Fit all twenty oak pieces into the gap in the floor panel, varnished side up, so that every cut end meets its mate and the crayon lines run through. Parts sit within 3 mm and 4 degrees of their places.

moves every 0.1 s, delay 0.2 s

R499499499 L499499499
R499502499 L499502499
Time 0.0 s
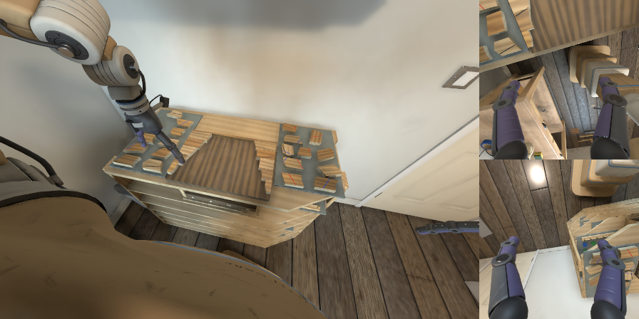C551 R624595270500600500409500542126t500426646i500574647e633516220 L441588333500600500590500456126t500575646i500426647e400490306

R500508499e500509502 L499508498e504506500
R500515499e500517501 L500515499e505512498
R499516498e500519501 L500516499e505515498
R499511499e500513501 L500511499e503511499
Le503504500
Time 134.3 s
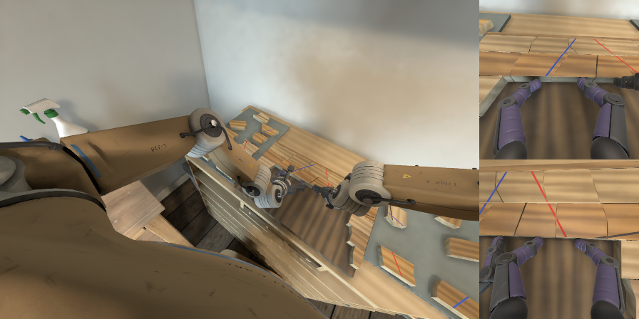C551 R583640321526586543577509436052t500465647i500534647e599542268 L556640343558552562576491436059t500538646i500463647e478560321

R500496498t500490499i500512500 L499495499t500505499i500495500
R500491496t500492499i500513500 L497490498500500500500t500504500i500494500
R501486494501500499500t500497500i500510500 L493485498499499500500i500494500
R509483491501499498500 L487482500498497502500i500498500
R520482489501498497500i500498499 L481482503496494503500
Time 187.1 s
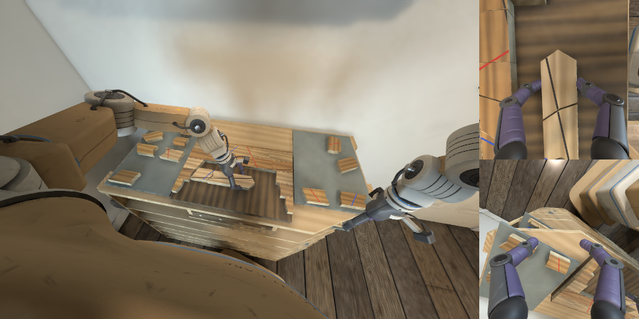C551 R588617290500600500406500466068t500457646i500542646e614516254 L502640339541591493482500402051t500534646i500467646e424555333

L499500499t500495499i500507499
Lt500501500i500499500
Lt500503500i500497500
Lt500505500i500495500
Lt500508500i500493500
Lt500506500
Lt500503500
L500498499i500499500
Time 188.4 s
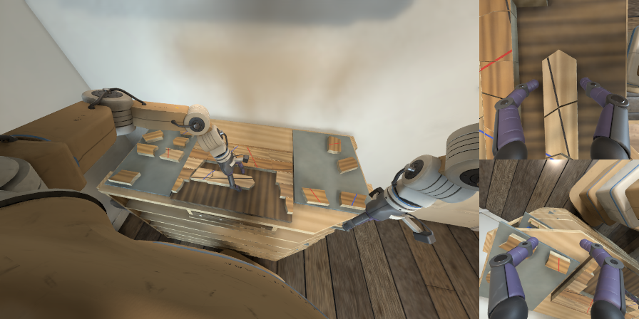C551 R588617290500600500406500466068t500457646i500542646e614516254 L501638339541591493481500402068t500543646i500458646e423555333

L483485508501520503500
L478490510501526504500
L474494512502530504500
L473496513502531504500
L473497514503532504500
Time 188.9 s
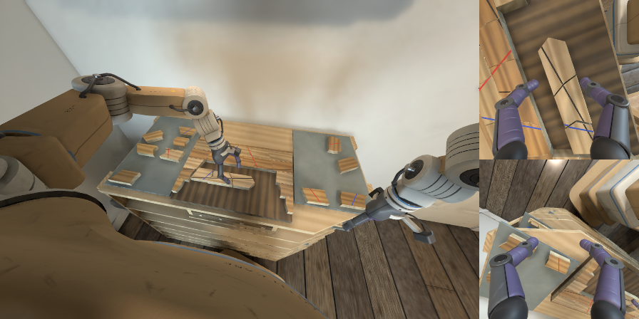C551 R588617290500600500406500466068t500457646i500542646e614516254 L493631343532593481449500414068t500543646i500458646e423548334

L474497513503532503500
L474496512504532503500e520485505
L472495512504533503500e519484503
L472495512504532502500e515486502
L472496512505532501500
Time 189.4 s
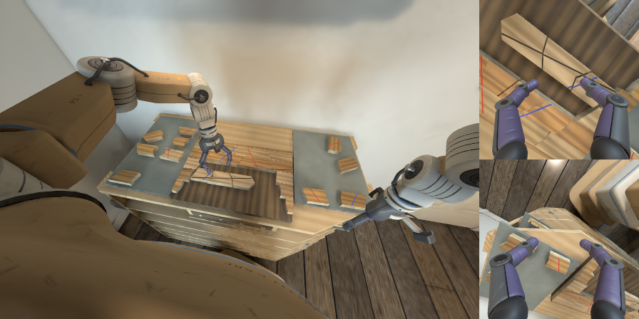C551 R588617290500600500406500466068t500457646i500542646e614516254 L478630350513596473409500458068t500543646i500458646e430540336

L473497511505532501500
L473498510505532501500
L473498510505532501500
L473497510504532500500
L473496510504532499500
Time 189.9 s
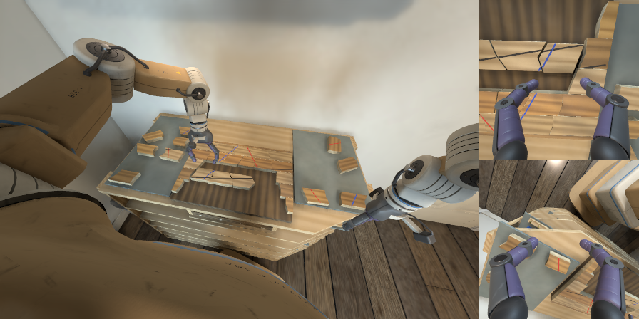C551 R588617290500600500406500466068t500457646i500542646e614516254 L462629357497598479402500518068t500543646i500458646e432534337

L472496509504532498500
L471496510504532498500e482498497
L472497510503531498500e479502497
L472497510503532497500e479503495
L473497511503533497500e478501495
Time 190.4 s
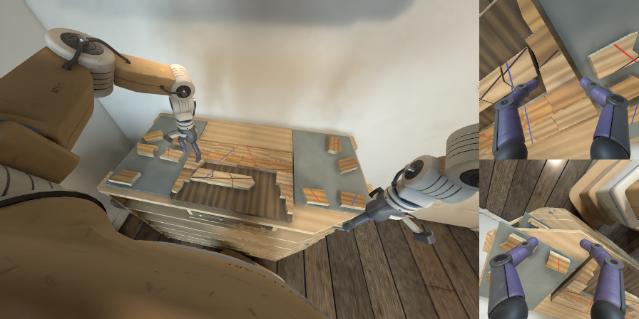C551 R588617290500600500406500466068t500457646i500542646e614516254 L446628363490599490429500570068t500543646i500458646e424530335

L473497511503532497500e482501494
L473497511502531497500e483502494
L473496511501532496500e481507493
L474496511501531496500e485507494
L475497510501528497500e490505496
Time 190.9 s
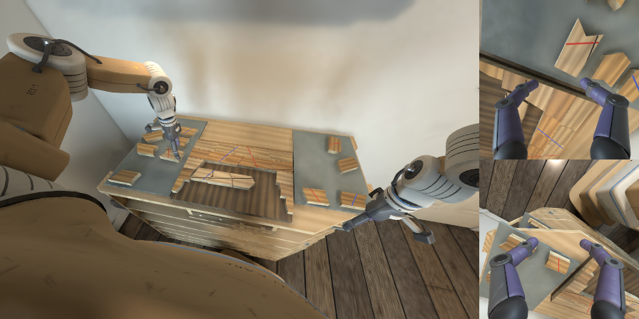C551 R588617290500600500406500466068t500457646i500542646e614516254 L431627370494600499481500598068t500543646i500458646e411530331

L480498508500523498500e497504499
L486500505500517498500
L492501502500509499500
L496501500501504500500
L499502498
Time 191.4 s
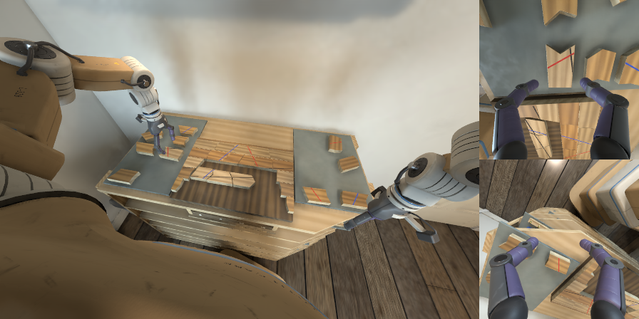C551 R588615290500600500406500466068t500457646i500542646e614515253 L420626375500600500524500597068t500543646i500458646e405531329

L500501497500500500500e502505503
Le503506502
L501499498
hold
hold
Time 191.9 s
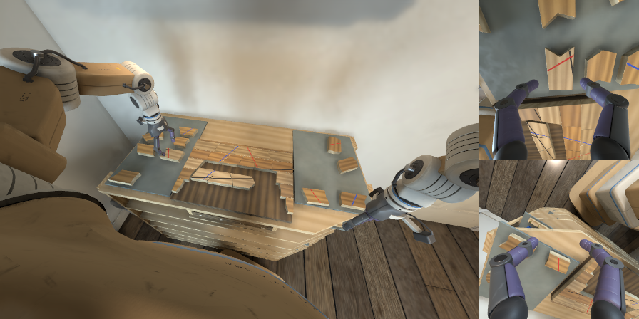C551 R588617290500600499406500466068t500457646i500542646e614516254 L419629375500600500525500597068t500543646i500458646e405535329

hold
hold
hold
L501497498
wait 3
L501503498
L501509498
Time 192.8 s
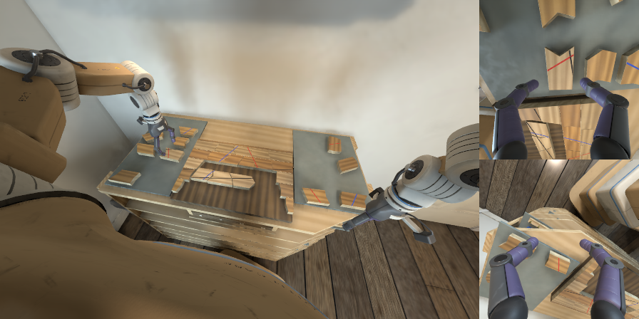C551 R588617290500600500406500466068t500457646i500542646e614516254 L420629375500600501525500597068t500543646i500458646e405535329

L500515499500501500500
L499519499
L500520499
L501517499
L501511498
